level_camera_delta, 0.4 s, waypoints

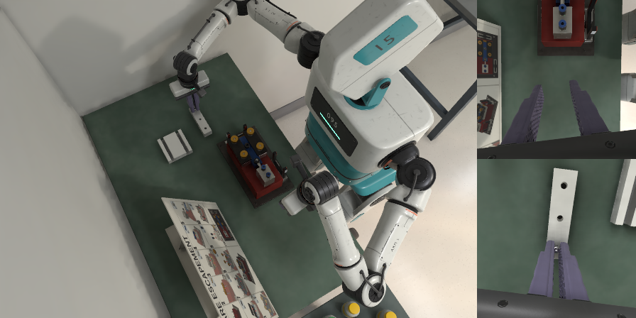R -181 1254 802, 0 100 0, -89 0 -45, 8. L 136 1085 376, -17 96 22, 80 0 61, 40. Base. Camera 2118, -1 91 42, 100 1 0

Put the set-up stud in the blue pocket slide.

R500486500500500500499 L500500500 B500500500
